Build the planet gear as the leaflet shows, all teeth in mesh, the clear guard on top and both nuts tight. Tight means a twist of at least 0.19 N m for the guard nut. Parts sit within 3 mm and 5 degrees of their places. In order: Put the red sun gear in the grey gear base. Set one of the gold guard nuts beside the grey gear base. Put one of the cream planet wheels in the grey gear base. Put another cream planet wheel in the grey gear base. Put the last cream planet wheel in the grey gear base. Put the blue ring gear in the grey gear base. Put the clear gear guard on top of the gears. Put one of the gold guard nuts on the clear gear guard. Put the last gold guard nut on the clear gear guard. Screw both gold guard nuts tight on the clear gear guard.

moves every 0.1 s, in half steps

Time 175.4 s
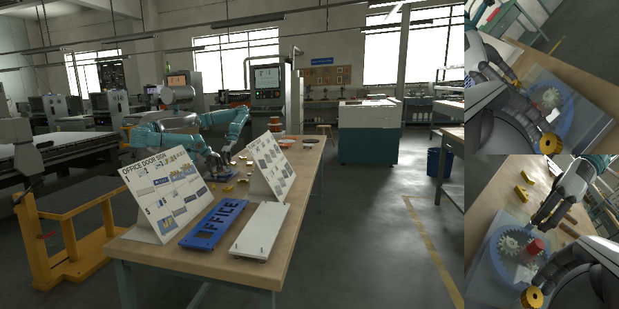C513 R473612627505600504564493576030t515524624i522569625m504569625e389553583 L489612666502600500544499590027t515474624i521433625m504431625e518545753

R501500502498432497500t500500501 L498500501498434501500i500499500e495470511
R501500502496432495500 L498500501498432501500t500501501
R501500502496432495500e551510515 L500500500498430501500i500499501
R500500500495424496500 L502500499498422501500
R500502500494412495500 L502498499497410500500i500499500
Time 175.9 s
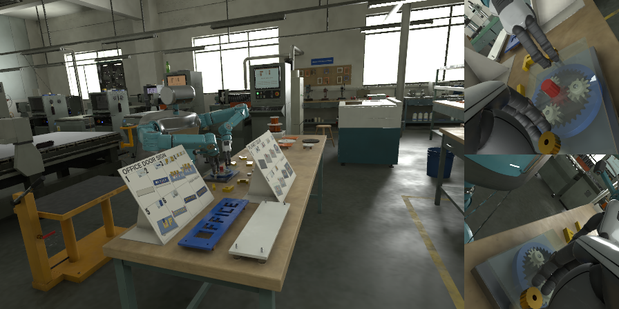C513 R473612627506600505503495600030t515524625i522569625m504569626e402558587 L489612666501600500479500598029t515475625i521431626m504431625e517542753

R500502500494402495500e583502539 L502498499497402500500
R500500500494400495500 L500498497497398500500
R500500500491400494500 L499500498498398501500e479506404
R500500500491400494500 L499500498500398500500
R500500500492424496500 L498500501499424498500
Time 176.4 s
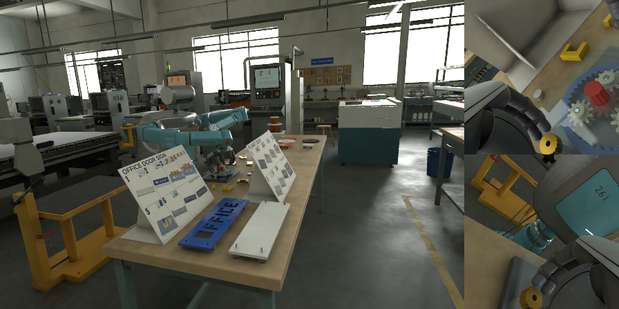C513 R473612628506600506424501564030t515524625i522569625m504569626e422558599 L489612666501600499410501545029t515475625i521431625m504431625e514546732

R500500500496464498500e523490518 L498502501500464497500
L500502500502490499500
hold
hold
hold
R500502497500504500500t500505500i499497500m500496500 L498500501500504500500t501496499i500502500m500503500
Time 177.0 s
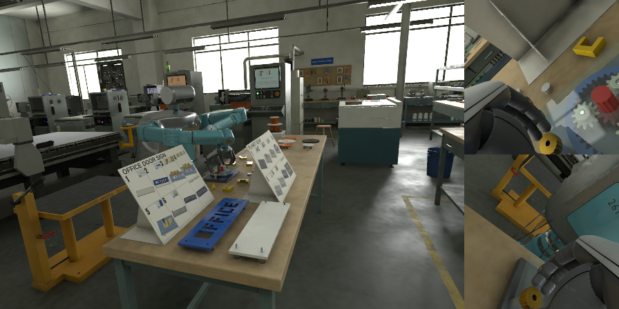C513 R473612628507600506418502558030t515524625i522569625m504569626e424557601 L489612666502600499407502536029t515475625i521431625m504431625e512547727

R500502497500512500500t500506500i499495500m500494500 L497500500500512500500t501494499i500504500m500504500
R500502497502546503500t500506500i500495500m500494500 L499500498502546499500t500495500i500504500m500504500e512488536
R502502499505580504500t500503499i500499499m500499499 L499500498503580500500i500504500m500504500
R502500499506598505500t501511497i500494498m500498499e431508454 L500500500503598500500t500496499i500503499m500501500
R502500499506600505500t502517494i499489496m500496497 L501500502503602500500t502482494i500511497m501505498
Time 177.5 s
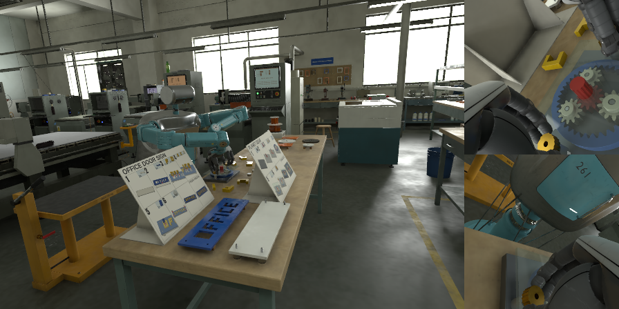C513 R473612627507600505457499590019t515530624i521566625m504563625e415558594 L488612666502600501436501576020t515471624i521435625m504436625e516545740

R499500498508600504500t502518494i499488496e415500455 L500498500500602500500t503471488i499518493m501509496e513490582
R499498498508596504500t503514495i499489497 L500498500500598500500t502474490i499517494m500508497
R500498500508584504500t503513496m501498500 L500498497500586500500m500509497e496466532
R500498500507572502500t504516495i499488496m501497499 L500498497501574502500t501477491i499515495m501508497
R500498500507566502500t503515495e448480486 L502498496501568502500t501479493i499512496m501506498
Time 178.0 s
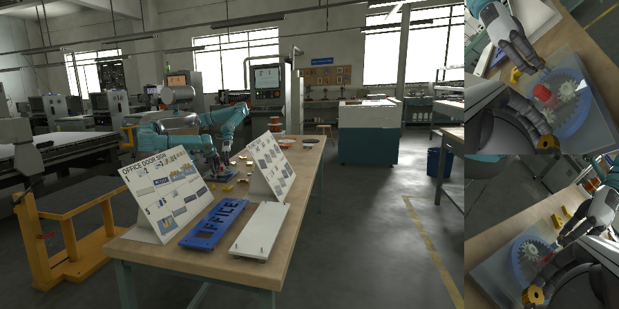C513 R473613627506600505530494595017t514532624i521565625m504562624e396558585 L488612666503600501506499600016t517469624i521438624m503438624e517539753

R500498500505566504500t503513496i500490497m500498499 L501498494500566500500t500481494i500510497m501505498e504518499
R502498499505566504500 L501498494500564500500t499483494i500509497e512560499
R502500499505564504500t504514496i500489497e470460497 L499498496500566503500t498485495i500507498m501503499e512582493
R500500497504564502500t504517494i499488496m500497499 L499496496500566503500t498487496i499505499m501502500
R499500498504562502500t504518494i499487496 L499496496500564500500
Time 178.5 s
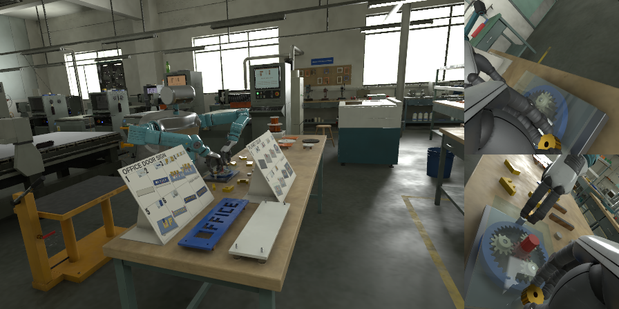C513 R472613626506600505582493557017t515532624i522565625m504561624e387548583 L488612666502600500566498575017t517470624i522438625m504438625e518552751

R498500501505562504500e487484499 L498498494500562500500i499506498
R498500501506564505500t504515495i498489496m500499499e492526496 L498498494500566500500t497487496i499506498
R500502500506572505500t504516495i498488496m500498499e494556492 L498498494502574499500i499505498
R500500497505582504500t505516495 L496498495502580499500m500502499
R500500497505592504500t505517494i499487496 L496498495503588500500
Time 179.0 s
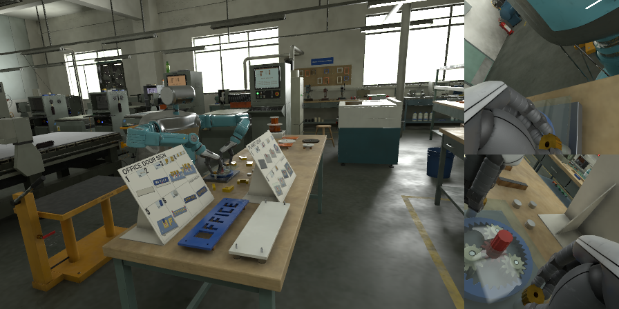C513 R472613627505600506600495497016t514532624i521565625m504561623e386553583 L488612666503600500598497521018t517470624i521438625m504438625e517557738

R500500497505598504500 L496498495503598500500t496485495i500506498m500503498
R500500497506602505500t504518494 L496498495503602500500t497484495i500507498e461490409
R500498497506598505500 L495496496503598500500t496483495i500508498
R500498497502566503500 L495496496502566499500m500504499
L494498495500528500500t497483494i499509497
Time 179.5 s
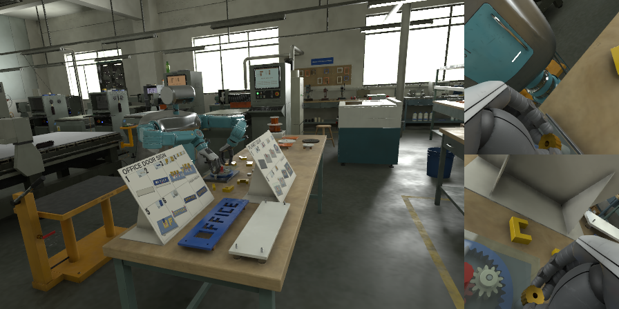C513 R472613627506600507567501426017t515531624i520564625m504561623e403556587 L488612666502600500583498444017t517469624i522437625m504437625e509557719

R500498497498506501500t504517494i500489496 Lm500505498
Rm500500501 L493498498t497485495i499508497
hold
L495496496
hold
Rt502511497i500493498m500499499 Lt498490497i499506499m500503499
R500500497500498500500t501502500i500498500m500499500 L496498498500496500500t499498500i500501500m500501500
